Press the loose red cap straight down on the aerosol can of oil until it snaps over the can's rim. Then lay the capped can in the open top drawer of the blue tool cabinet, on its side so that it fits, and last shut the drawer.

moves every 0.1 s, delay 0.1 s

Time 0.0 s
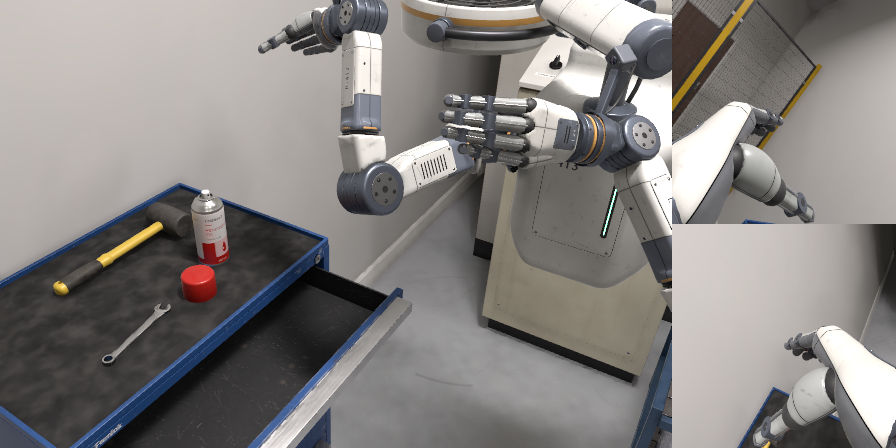C532 R474578526413544524529506595096t515488623i521606624m504606625r487607622l472604602e513616459 L537569421405501532530541586096t515512623i521394624m504394625r487393622l472396602e617629390

hold
R498505497500500499500
R495513493499499497500
R490524487499498494500
R485535481499498491500
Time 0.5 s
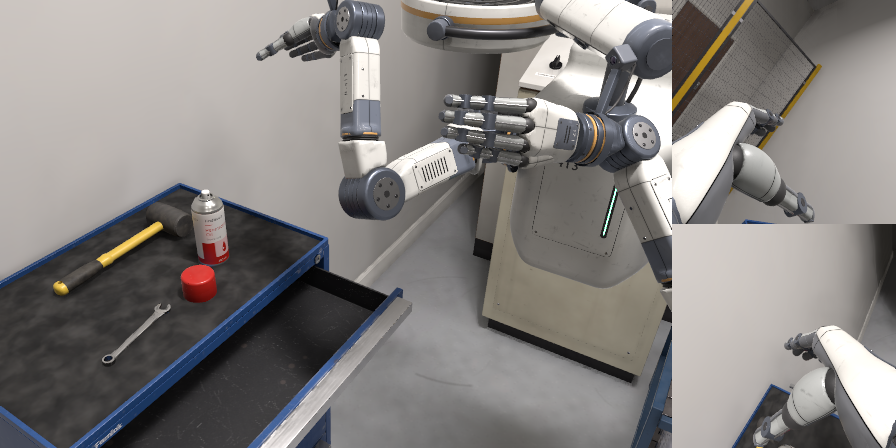C532 R473581524415547523529506596096t515488623i521606624m504606625r487607622l472604602e514618459 L537569421405501532530541586096t515512623i521394624m504394625r487393622l472396602e617629390

R483541477499498489500e509529498
R482543476498498489500e505533506
R482544477498497489500e506530506
R482545477498497488500
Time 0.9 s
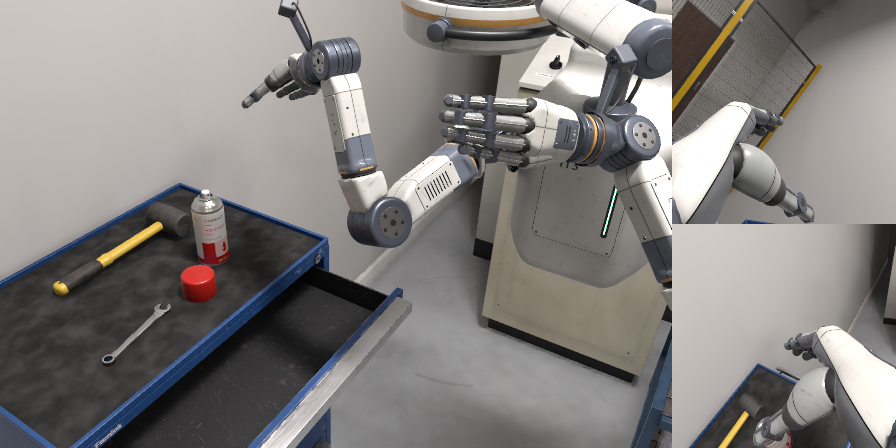C532 R465600514422560519526503596096t515488623i521606624m504606625r487607622l472604602e517630458 L537569421405501532530541586096t515512623i521394624m504394625r487393622l472396602e617629390

R482544476498497488500
R482543476498498489500
R482543476498497489500
R481544476498497489500
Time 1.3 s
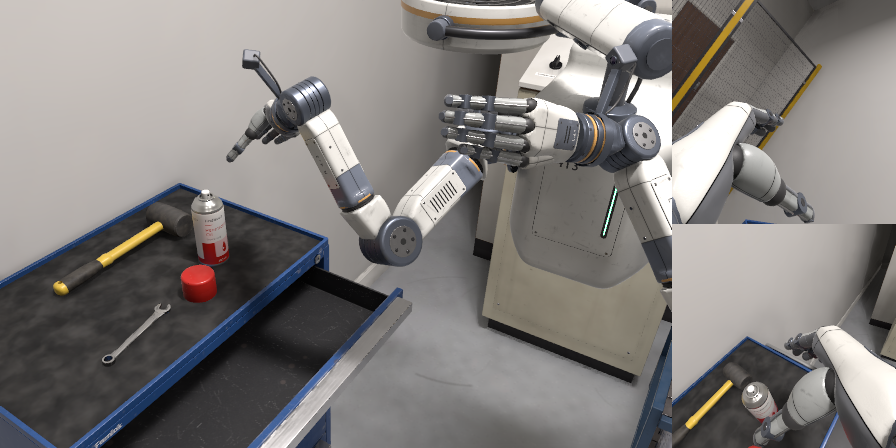C532 R457619504433573515523501597096t515488623i521606624m504606625r487607622l472604602e522639458 L537569421405501532530541586096t515512623i521394624m504394625r487393622l472396602e617629390

R482544476498497489500
R482545476498497488500
R482545479498497488500
R481546481498498490500e497504506
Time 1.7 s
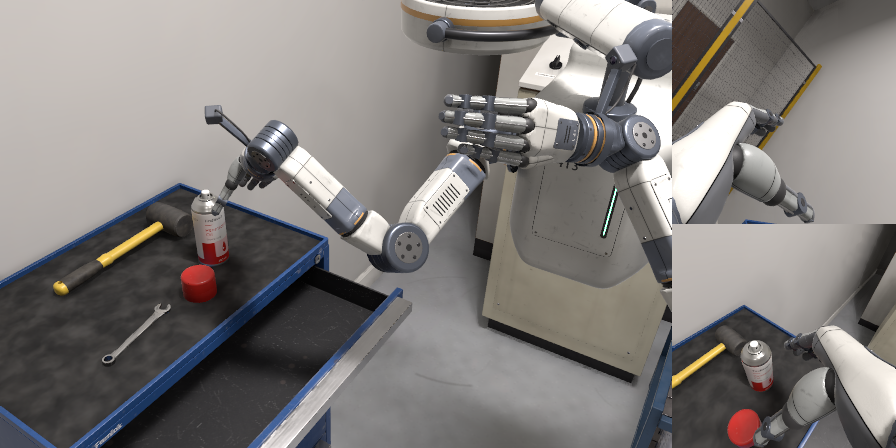C532 R450639493446584510519500598096t515488623i521606624m504606625r487607622l472604602e525642457 L537569421405501532530541586096t515512623i521394624m504394625r487393622l472396602e617629390

R482546485498498492500
R484546489499498493500
R487539493499499495500
R491528496499499497500
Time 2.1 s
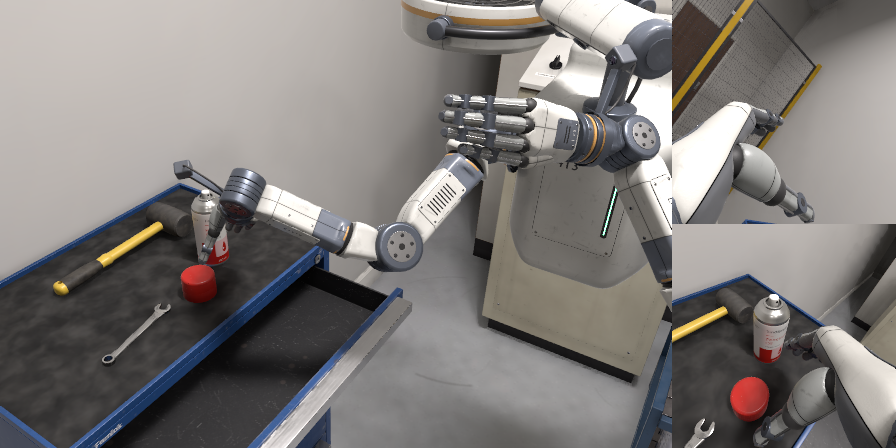C532 R443660487456590508516499599096t515488623i521606624m504606625r487607622l472604602e523644460 L537569421405501532530541586096t515512623i521394624m504394625r487393622l472396602e617629390

R494516498
R498506499
hold
hold
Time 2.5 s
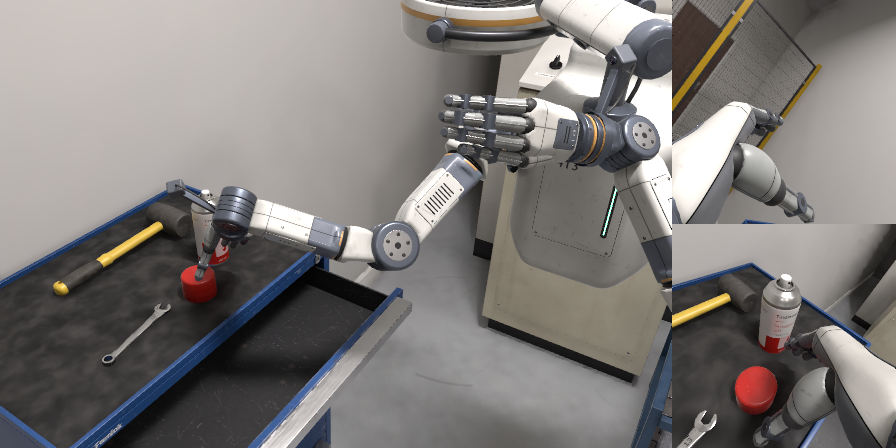C532 R441666486458590507515500599096t515488623i521606624m504606625r487607622l472604602e522645461 L537569421405501532530541586096t515512623i521394624m504394625r487393622l472396602e617629390

R499500500
R497506501
R494513502
R490521503
R487525504
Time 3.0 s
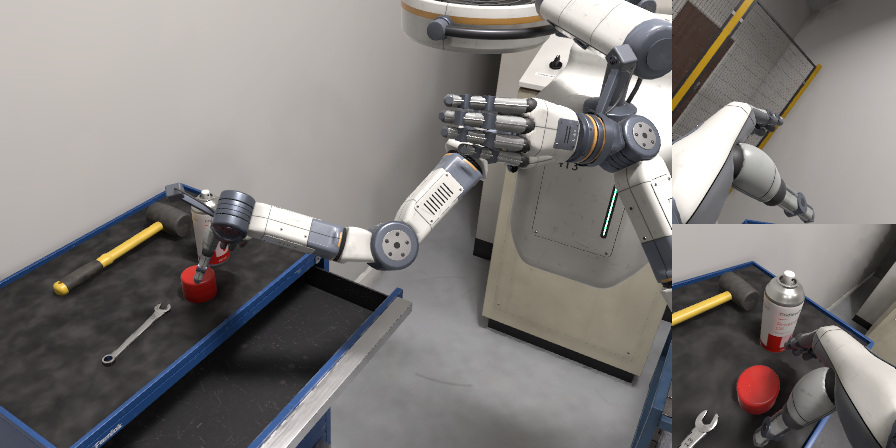C532 R439668486458590507515500599096t515488623i521606624m504606625r487607622l472604602e522645462 L537569421405501532530541586096t515512623i521394624m504394625r487393622l472396602e617629390

R488524504
R490521504
R492517502
R495513501
